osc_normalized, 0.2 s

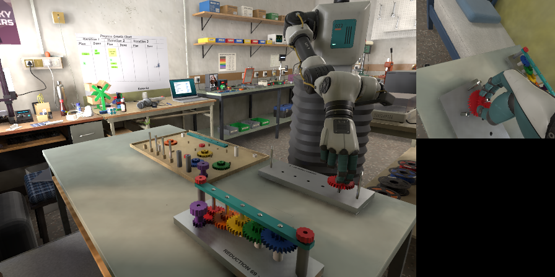R 659 -128 887, -8 3 -100, 99 -14 -9, 18, tips 15 29 124, 24 61 125, 6 61 125, -10 43 56, -22 42 51. Base. Camera 1259 -332 1160, -93 -19 -30, -20 98 -3

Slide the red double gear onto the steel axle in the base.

[-0.001, -0.002, -0.031, 0.000, 0.000, 0.000, 0.94, 0.000, 0.000, 0.000, 0.000, 0.000, 0.000, 0.000, 0.000, 0.000, 0.000, 0.000, 0.000, 0.000, 0.000, 0.000, 0.000, 0.000, 0.000]
